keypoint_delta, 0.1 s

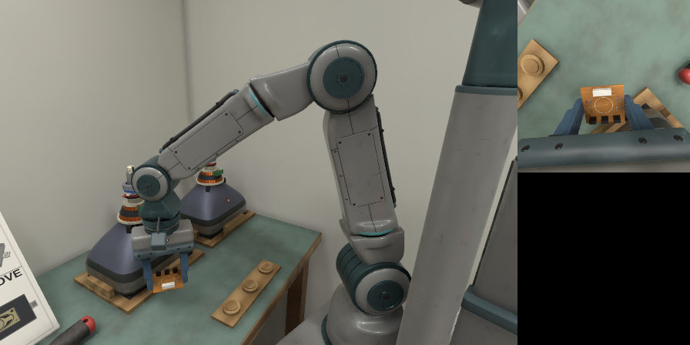R -181 414 499, 0 100 0, -94 0 -34, 57. Camera 1247, 1 33 94, 100 -2 0

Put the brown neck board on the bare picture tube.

R495453506489500501512500497
